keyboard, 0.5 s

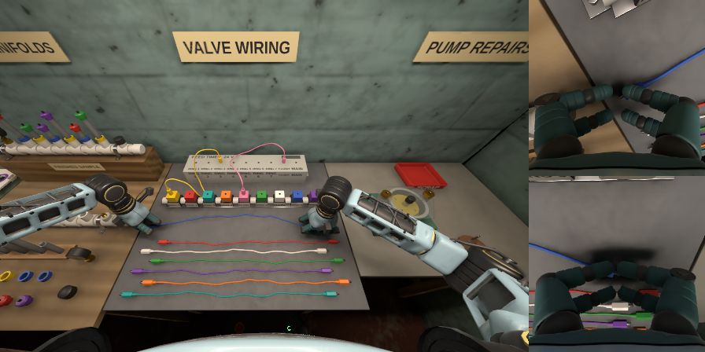R 179 585 261, 0 100 0, 100 0 0, 3, tips 19 -11 106, 19 8 105, -19 9 105, -19 -9 105. L -411 586 275, -1 100 0, 92 1 -39, 10, tips 19 14 109, 19 -12 109, -19 -12 108, -19 13 109. Base. Head 0 49. Camera 590, 0 75 66, 100 0 0

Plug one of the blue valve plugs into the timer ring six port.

R> d2 r14 w1 k3 q15 l3 z17 thumb 0 -1 1 index 0 1 1 middle 0 1 1 ring 0 -1 1 L> d2 r15 w1 k3 e14 j5 z9 middle 0 1 0 ring 0 -1 0
